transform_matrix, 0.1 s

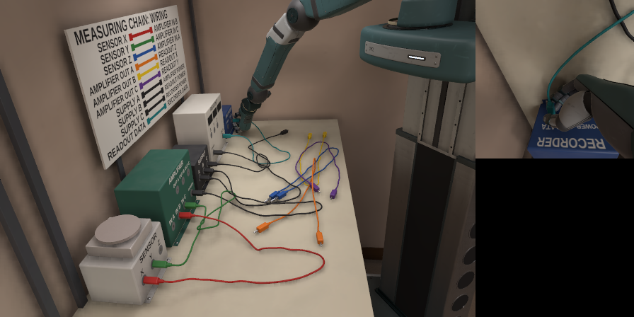R 261 -714 45, 16 -97 -19, 12 21 -97, 15, tips 15 33 124, 24 61 126, 6 64 126. Base. Camera 711 651 567, -28 -86 -44, -93 35 -9
matrix: -0.979 0.119 0.164 0.261 -0.137 0.210 -0.968 -0.714 -0.150 -0.970 -0.189 0.045; gripper: 0.015; thumb: 0.015 0.033 0.124; index: 0.024 0.061 0.126; middle: 0.006 0.064 0.126
base: 0.000 0.000 0.000

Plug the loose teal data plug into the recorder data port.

matrix: -0.979 0.120 0.164 0.260 -0.136 0.210 -0.968 -0.715 -0.151 -0.970 -0.189 0.046; gripper: 0.012; thumb: 0.015 0.036 0.125; index: 0.024 0.061 0.125; middle: 0.007 0.066 0.125
